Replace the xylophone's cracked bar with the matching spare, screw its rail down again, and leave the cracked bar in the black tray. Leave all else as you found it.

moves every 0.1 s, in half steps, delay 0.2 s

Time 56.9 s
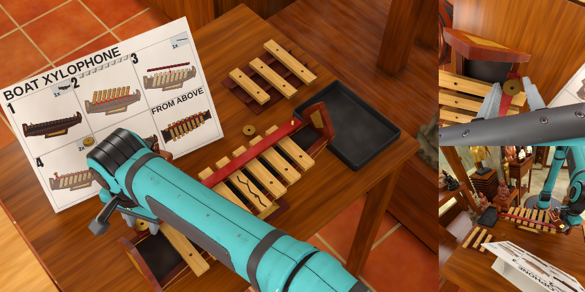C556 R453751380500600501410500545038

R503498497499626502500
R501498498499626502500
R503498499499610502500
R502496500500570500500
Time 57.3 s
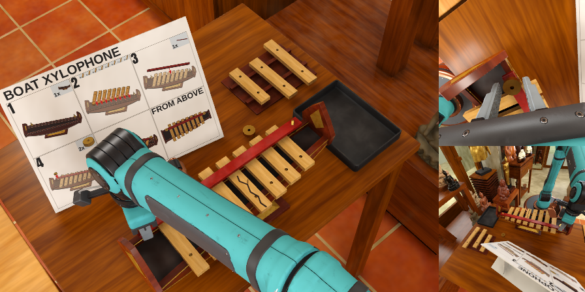C556 R453751380501600500470500595038

R502498500500530500485
R502498500
hold
hold
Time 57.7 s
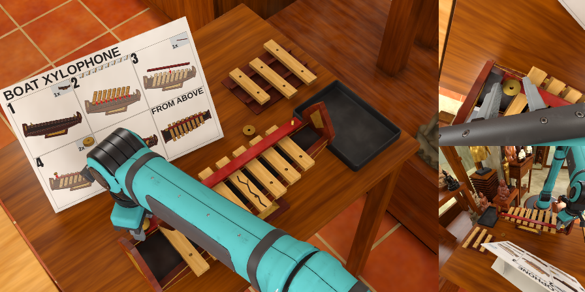C556 R453751380500600500519500598038

R502498500500482500500
R502498500500442500495
R502498500500402500500
R504498500500378500500
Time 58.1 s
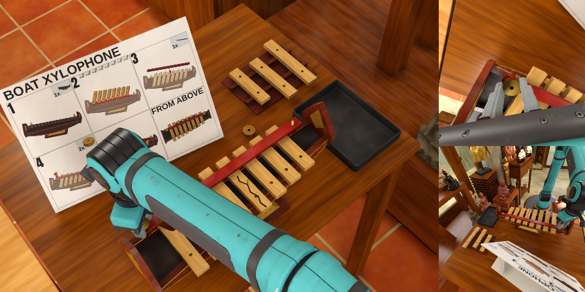C556 R453751380500600500518500598027

R504498498500374500500
R502498499501372498500
R504496497501372498500
R504498498501372498500
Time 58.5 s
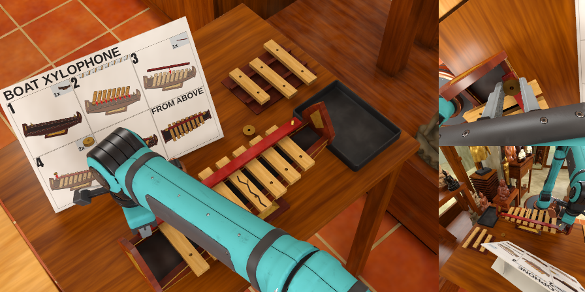C556 R453751380500600500452500588027

R504498499500374500500
R505498497500374500500
R506498498500374500500
R506498498500372500500
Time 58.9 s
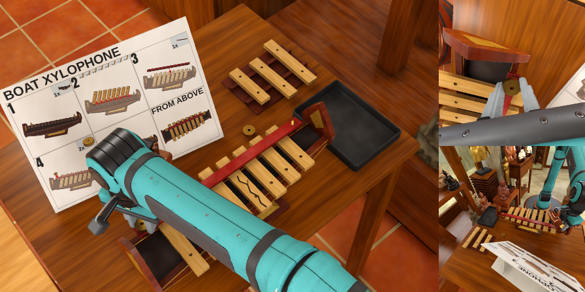C556 R453751380500600501403500526027

R505498497500372500500
R505498498500372500500
R507498497501374498500
R507498498501374499500
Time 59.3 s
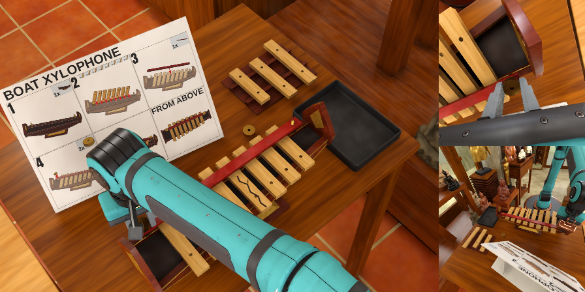C556 R453751380499600501414500448027

R506498498502372499500
R506498499500372500500
R506498499500372498500
R506498500500374498500
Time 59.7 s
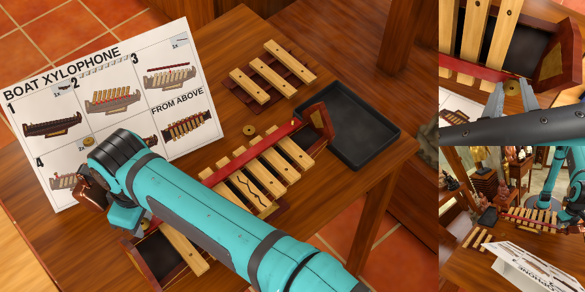C556 R453751379499600501478501402027

R506498499500374498500
R506498500501374498500
R507498500501372498500
R506498500501372499500
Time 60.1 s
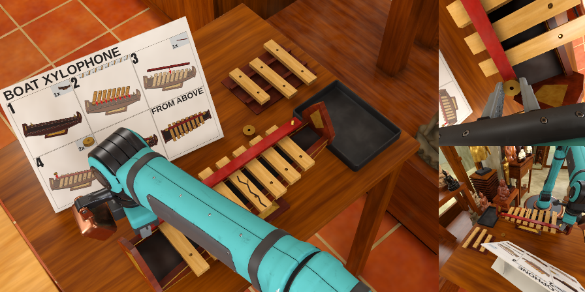C556 R453751379498600500555501417027

R506496501502372499500
R505496502502374499500
R506496501502374500500
R506496500502380500500
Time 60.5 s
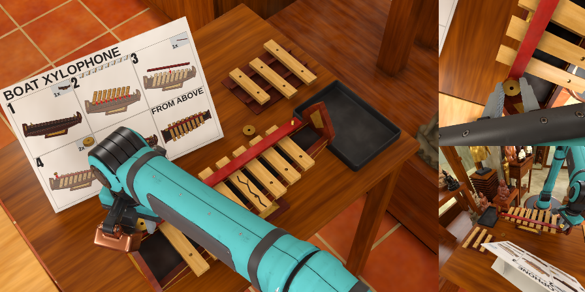C556 R453751379499600499598501482027

R506496501502416498500
hold
hold
hold
